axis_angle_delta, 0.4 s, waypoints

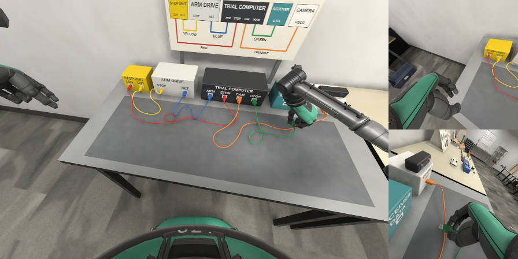R 499 -407 57, 14 -6 -99, -42 -91 0, 8, tips 12 34 125, 24 58 126, 5 56 126, -10 43 56, -22 42 51. L 424 400 239, 3 -32 -95, -69 -69 21, 20, tips 15 -29 124, 24 -64 126, 6 -64 125, -10 -40 66, -21 -39 60. Base. Head 0 49. Camera 114 0 527, 59 0 -80, 0 -100 0

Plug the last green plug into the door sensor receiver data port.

right position: -0.2 0.0 0.0; rotation: -0.18 0.89 -0.43 0.5; gripper: 0.0; thumb: 0.4 2.2 -0.7; index: -0.2 -1.2 -0.4; middle: 0.1 -1.0 -0.4; ring: 0.0 0.0 0.0; little: 0.1 -0.1 0.1
left position: 0.0 0.0 0.0; gripper: 2.0; thumb: 0.0 0.0 0.1; index: 0.0 0.0 0.0; middle: 0.0 0.0 0.0; ring: 0.0 0.0 0.0; little: 0.0 0.0 0.0
base: 0.0 0.0 0.0
head: -0.1 -0.1
